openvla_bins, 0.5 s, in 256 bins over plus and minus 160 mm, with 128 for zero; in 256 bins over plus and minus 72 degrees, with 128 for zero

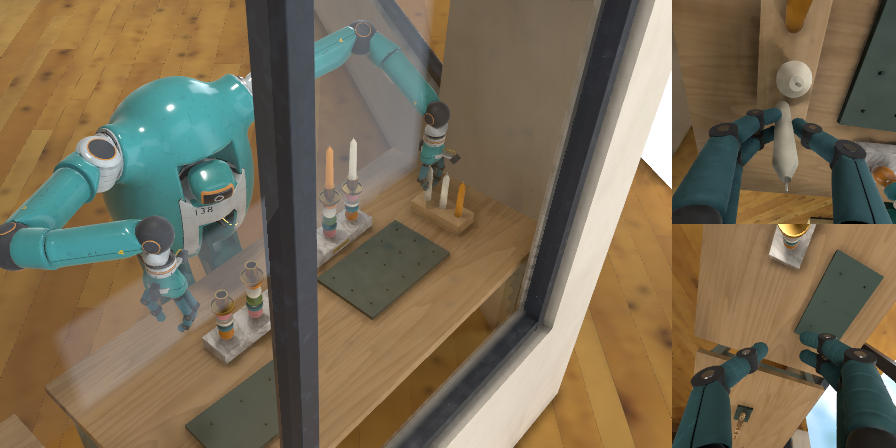R -338 195 1517, -1 75 67, 95 21 -22, 35, tips 0 -27 146, 12 25 146, -12 25 147. L 270 -119 2134, -1 75 66, -61 52 -60, 10, tips 0 16 145, 12 -11 146, -12 -11 147. Base. Camera 1432, 1 -75 -67

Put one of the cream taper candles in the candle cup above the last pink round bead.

128 128 128 128 128 128 71 128 128 128 128 128 128 128 128 128 128 124 124 128 128 128 0 128 128 128 128 128 128 128 128 128 128 128 128
